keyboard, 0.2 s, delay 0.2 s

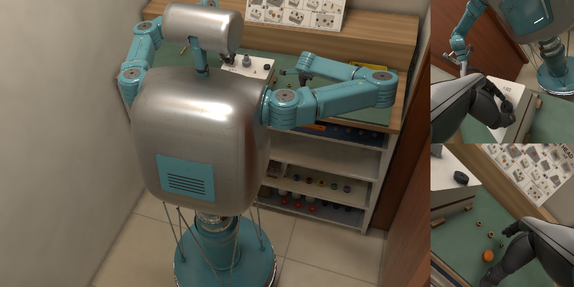R 242 1103 1248, 0 100 0, 32 0 95, 96, tips 15 -12 123, 21 102 125, 4 106 125. L -58 1051 1396, 0 100 1, -66 0 75, 22, tips 16 -21 125, 16 -72 125, 7 -44 67. Base. Camera 1984, -8 74 66, 99 10 0

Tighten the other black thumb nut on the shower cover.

L> f1 w1 q16 index -1 0 0 middle 0 0 1
